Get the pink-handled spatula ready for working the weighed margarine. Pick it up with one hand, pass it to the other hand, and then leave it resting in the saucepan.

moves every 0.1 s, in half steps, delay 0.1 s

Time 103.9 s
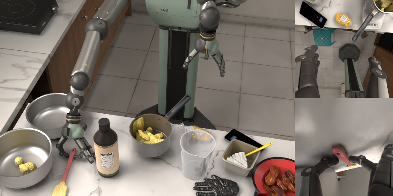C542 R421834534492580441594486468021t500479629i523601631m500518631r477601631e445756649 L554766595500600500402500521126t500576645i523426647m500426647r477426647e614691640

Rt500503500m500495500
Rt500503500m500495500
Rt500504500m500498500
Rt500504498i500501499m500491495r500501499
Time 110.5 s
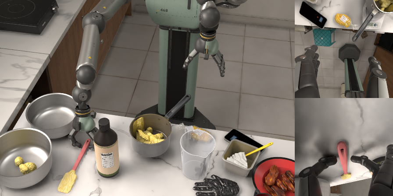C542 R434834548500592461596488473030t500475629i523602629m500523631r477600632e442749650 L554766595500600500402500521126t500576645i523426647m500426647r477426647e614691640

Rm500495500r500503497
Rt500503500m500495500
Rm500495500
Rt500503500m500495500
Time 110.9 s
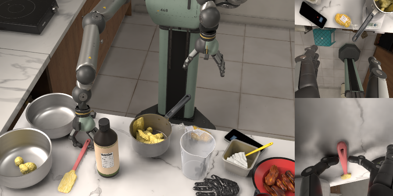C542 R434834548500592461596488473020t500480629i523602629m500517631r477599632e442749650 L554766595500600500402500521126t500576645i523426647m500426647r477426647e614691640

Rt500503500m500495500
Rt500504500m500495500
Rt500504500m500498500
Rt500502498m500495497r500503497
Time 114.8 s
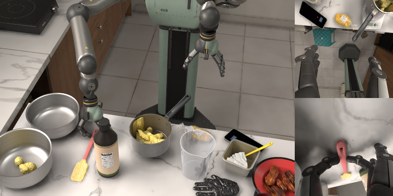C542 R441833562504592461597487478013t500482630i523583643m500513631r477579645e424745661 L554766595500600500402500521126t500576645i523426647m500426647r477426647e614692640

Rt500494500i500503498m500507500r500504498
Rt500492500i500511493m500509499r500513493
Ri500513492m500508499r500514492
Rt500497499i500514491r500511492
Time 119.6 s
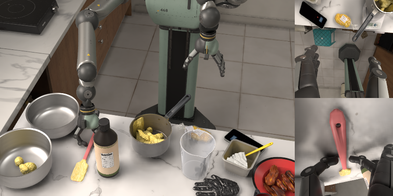C542 R439834550502591458597488479023t500479629i523600631m500519631r477598633e434748654 L554766595500600500402500521126t500576645i523426647m500426647r477426647e614691640

Rt500503500m500495500
Rt500504500m500495500
Rt500504500m500495500
Rt500504500m500495500
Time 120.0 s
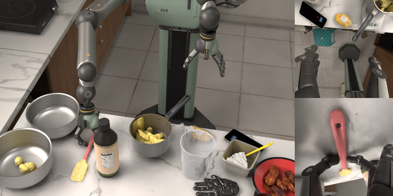C542 R439834550502591458597488479014t500481629i523600632m500513631r477598633e434748654 L554766595500600500402500521126t500576645i523426647m500426647r477426647e614691640

Rt500501499m500497499
Rt500507495i500500499m500487492r500503498
R502500502t500514491i500498502m500478484r500499500
R502500502t500517488i500495504m500474479r500496503
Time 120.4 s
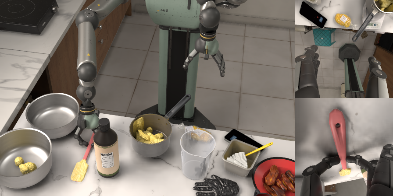C542 R439834550502591458597488479011t500483629i523598633m500512631r477599633e434748654 L554766595500600500402500521126t500576645i523426647m500426647r477426647e614692640

Ri500494504r500494505
R502502504t500518488i500494504m500472479r500493505
Ri500493504r500493505
Ri500493504r500494504
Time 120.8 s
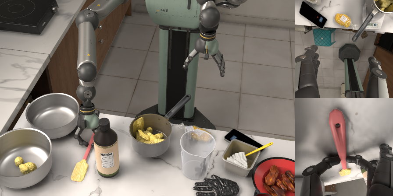C542 R439834550502591458597488479011t500483629i523591638m500512631r477592638e434748654 L554766595500600500402500521126t500576645i523426647m500426647r477426647e614692640

Ri500493504m500472478r500494504
Ri500493504
hold
hold
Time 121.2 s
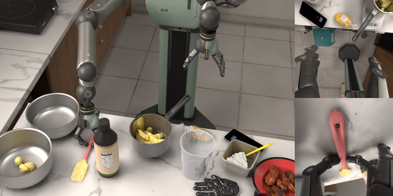C542 R439834550503591458597487479011t500483629i523588640m500512631r477585642e434748654 L554766595500600500402500521126t500576645i523426647m500426647r477426647e614692640

R504486504502502502500 L488500506500496510500t500497500i500503500m500503500r500503500e508500502
R508470504502506502500i500493504r500500499 L474500507499492518500t500494500i500506500m500506500r500506500e522504503
R512448506502508502500i500493504 L466500511501490526500t500491500i500509500m500509500r500509500e534524493
R514432508504508504500i500495502r500499500 L458502513501490532500t500490500i500510500m500510500r500510500
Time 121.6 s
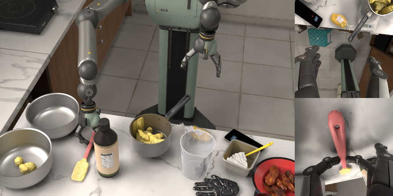C542 R440830550501591459596488477011t500483630i523582643m500512631r477584643e435746654 L550767596491600500402491518123t500571645i523431647m500431647r477431647e616692641

R520418509506510504500r500495502 L456504512501488534500t500490500i500510500m500510500r500510500
R524406507506514504500 L454502512501488534500t500492500i500510500m500510500r500510500
R522402509506514504500i500499500r500495502 L454502512501488534500t500494500i500511500m500511500r500511500
R522402511506514504500 L453502514501486536500t500494500i500511500m500511500r500511500
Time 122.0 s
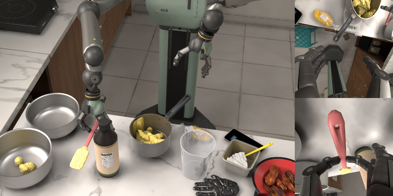C542 R444812552495592462594492468011t500483630i523578645m500511631r477580644e437737653 L540767598467595498406468509099t500560646i523444647m500444647r477444647e627700639

R522400513506514502500 L451502514501486536500t500493500i500511500m500511500r500511500
R523402517506512502500e550442492 L451502514501488534500t500492499i500511500m500511500r500511500
R525404523504510500500e542430499 L451504514501488534500t500492499i500511500m500511500r500511500
R527410535504506498500e524426515 L452504512501486536500t500491500i500512500m500512500r500512500
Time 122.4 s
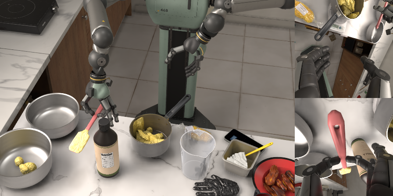C542 R449791554490594466591495459011t500483630i523577645m500511631r477578645e445725652 L529768600445583495417445500078t500553645i523457647m500457647r477457647e636711637

R528422553502498492500e481432537 L451502514501486536500t500490500i500512500m500512500r500512500
R528440569498490486500e440444556 L449502514499488534500t500490500i500512500m500512500r500512500
R523472581497484482500e412472567 L447504514499488534500t500490500i500507500m500507500r500507500
R523496585495478478500e400500569 L447506514501486534500t500490500i500506500m500506500r500506500
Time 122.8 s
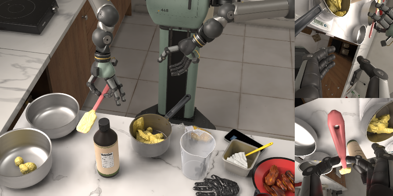C542 R455776566497594466592489462011t500483630i523577645m500511631r477578645e439709660 L518768602426567488434426493054t500543645i523471647m500471647r477471647e642721637

R531506575495474476500 L449504514501486536500t500489500i500504500m500504500r500504500
R542508559495472478500 L452504512501488536500t500489500
R557510536497472480500 L454506512501488534500t500497499i500503499m500503499r500503499
R566508514501474480500 L452504512501486534500t500488497i500507498m500507498r500507498
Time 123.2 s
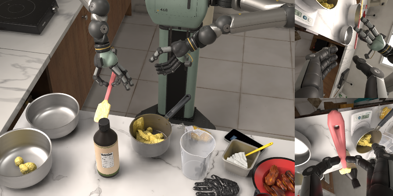C542 R463778580519591464594473480011t500483630i523577645m500511631r477578645e420711674 L507769604413546481456411486038t500531645i523476647m500476647r477476647e643731635

R564508498503476484500 L454504512499486534500t500497500i500501500m500501500r500501500e481552481
R560506490502480486500 L456506512499488534500t500496501i500498501m500498501r500498501e477552481
R550504490502484490500 L460504513501490530500t500493499i500502500m500502500r500502500e477554481
R538502491500488492500 L466502511501490524500t500499500i500498500m500498500r500498500
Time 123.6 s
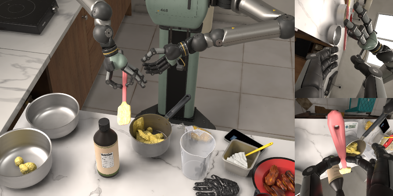C542 R477780579534589470593463495011t500483630i523577645m500511631r477578645e421715671 L496770606407524473480403483031t500526645i523477647m500477647r477477647e640742631

R522500497 L472500509499492520500
R506498502500498498500 L480500509499494516500
L488500506
hold
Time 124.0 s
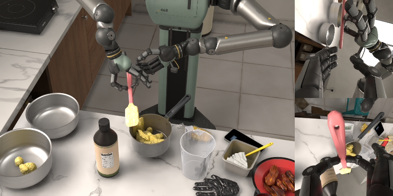C542 R481780578538588472592460499011t500483630i523577645m500511631r477578645e423716668 L491770607406512468494402482031t500525645i523476646m500476646r477476646e635751628

hold
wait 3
L502498504
L502496506
hold
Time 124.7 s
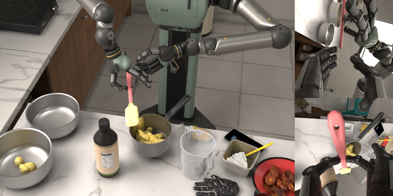C542 R481780578538588472592460499011t500483630i523577645m500511631r477578645e423716668 L491770607406512468494402482032t500525645i523476646m500476646r477476646e635752628

hold
hold
L494508490
L487518480498500502500t500496499i500502499m500502499r500502499
L479524473t500499500i500501500m500501500r500501500
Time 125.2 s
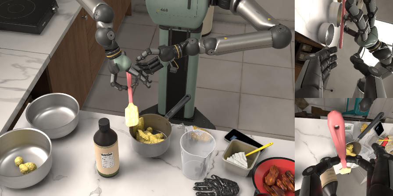C542 R481780578538588472592460499011t500483630i523577645m500511631r477578645e423716668 L490770606406512468494402482032t500525645i523476646m500476646r477476646e634752628

L475524469498500500500t500497500i500501500m500501500r500501500
L471516471t500493498i500504499m500504499r500504499
L471508479t500501500i500501500m500501500r500501500
L474502485t500502501
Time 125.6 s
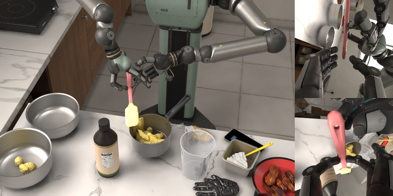C542 R481780578538588472592460499011t500483630i523577645m500511631r477578645e423716668 L485775600406511468495402483027t500522644i523478646m500478646r477478646e628756626

L482502487
L490500494
L498498500
hold
